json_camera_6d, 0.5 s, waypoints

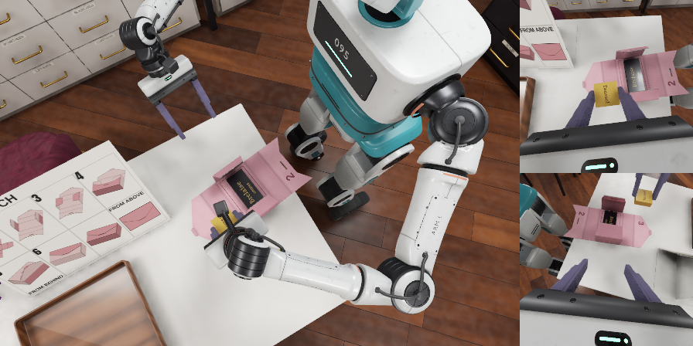R -169 -133 913, 36 65 67, -79 59 -15, 88. L -83 125 842, -25 -8 97, 79 -59 15, 55. Base. Camera 1793, -3 -30 -95
{"right": {"position": [-0.169, -0.133, 0.913], "rotation": [0.496, 0.470, -0.730, -0.790, 0.593, -0.155], "gripper": 0.088}, "left": {"position": [-0.083, 0.125, 0.842], "rotation": [-0.563, -0.800, -0.206, 0.789, -0.595, 0.153], "gripper": 0.055}, "base": [0.000, 0.000, 0.000]}

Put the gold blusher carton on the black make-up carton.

{"right": {"position": [-0.169, -0.133, 0.913], "rotation": [0.496, 0.469, -0.731, -0.790, 0.593, -0.155], "gripper": 0.088}, "left": {"position": [-0.121, 0.108, 0.914], "rotation": [-0.555, -0.805, -0.212, 0.794, -0.588, 0.155], "gripper": 0.048}, "base": [0.000, 0.000, 0.000]}
